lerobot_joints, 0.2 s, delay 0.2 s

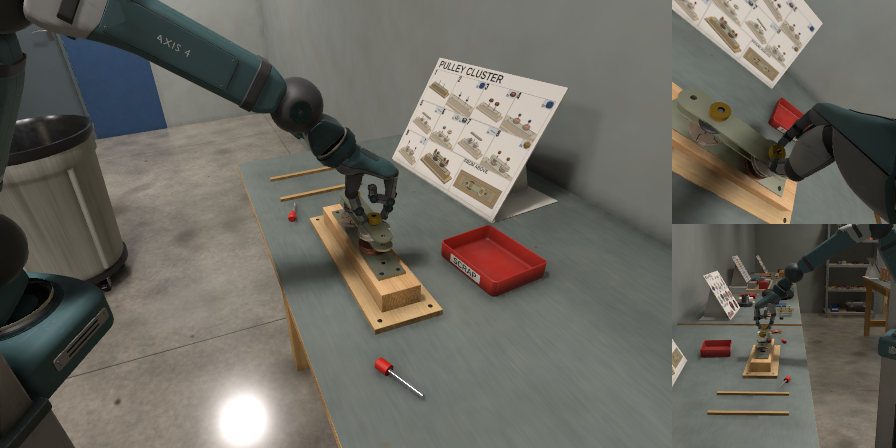R joints 64 19 106 18 0, 323 -507 132, 0 0 -100, 44 -90 0, 11, tips 15 29 124, 16 66 125, 7 44 64. Torso joints 580. Base. Camera -323 -593 505, 84 20 -51, 19 -98 -7
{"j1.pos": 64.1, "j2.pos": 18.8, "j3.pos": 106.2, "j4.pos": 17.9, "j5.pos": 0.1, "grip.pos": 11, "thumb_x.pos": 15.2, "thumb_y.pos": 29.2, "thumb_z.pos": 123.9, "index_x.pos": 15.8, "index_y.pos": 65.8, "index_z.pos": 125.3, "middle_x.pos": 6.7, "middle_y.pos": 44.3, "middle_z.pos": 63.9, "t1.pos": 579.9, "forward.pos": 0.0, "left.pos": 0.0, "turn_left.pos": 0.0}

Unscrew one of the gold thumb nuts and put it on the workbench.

{"j1.pos": 64.1, "j2.pos": 18.8, "j3.pos": 106.2, "j4.pos": 17.9, "j5.pos": 0.1, "grip.pos": 17, "thumb_x.pos": 17.2, "thumb_y.pos": 25.9, "thumb_z.pos": 123.9, "index_x.pos": 15.1, "index_y.pos": 69.1, "index_z.pos": 125.2, "middle_x.pos": 6.7, "middle_y.pos": 44.2, "middle_z.pos": 68.3, "t1.pos": 579.9, "forward.pos": 0.0, "left.pos": 0.0, "turn_left.pos": 0.0}
